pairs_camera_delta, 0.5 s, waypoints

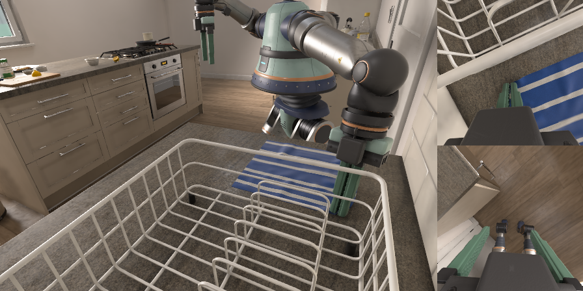R -38 -319 910, 5 88 47, -30 -43 85, 80. L 213 109 436, -8 93 35, -69 -30 66, 3. Camera 1236, -5 -88 -47

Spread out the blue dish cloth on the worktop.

R: position x=+0 y=+1 z=-1 rotation rx=+0.1 ry=+0.0 rz=+0.0 | L: position x=-12 y=-26 z=-3 rotation rx=+0.3 ry=+0.5 rz=+0.1 grip=+3
